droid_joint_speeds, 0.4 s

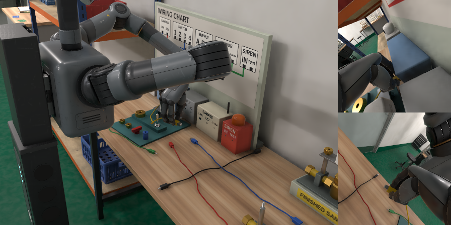R joints 103 74 -105 118 -53 97 39, 324 -174 188, 0 0 -100, -96 -27 0, 10, tips 17 33 123, 25 59 125, 6 60 124, -14 43 57. L joints 101 48 -115 88 -95 87 -26, 544 210 65, 12 4 -99, 7 -100 -4, 9, tips 16 -34 123, 25 -58 125, 6 -60 124, -14 -43 56. Torso joints 593. Base. Camera -252 -1064 747, 47 76 -45, 85 -52 2

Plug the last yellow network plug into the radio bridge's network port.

[0.00, 0.01, 0.00, 0.02, 0.00, 0.00, 0.01, 1.00, 0.000, 0.000, 0.000, 0.000, 0.000, 0.000, 0.000, 0.000, 0.000, 0.000, 0.000, 0.000, 0.01, 0.03, -0.01, 0.05, 0.01, 0.02, 0.01, 1.00, -0.015, 0.071, 0.047, 0.002, -0.045, 0.025, 0.000, -0.037, 0.020, 0.000, 0.000, 0.000, 0.000, 0.001, 0.000, -0.005]
